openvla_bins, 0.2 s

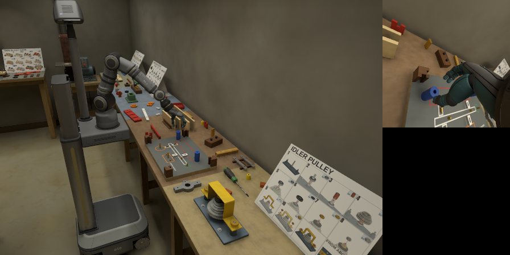R -78 -14 1565, 1 90 43, 98 9 -20, 45, tips 12 10 105, 17 68 105, 4 68 105. Base. Camera 765, 2 -91 -42

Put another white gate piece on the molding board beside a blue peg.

120 109 140 127 136 133 140 128 129 128 128 128 128 128 127 128 128 128 128
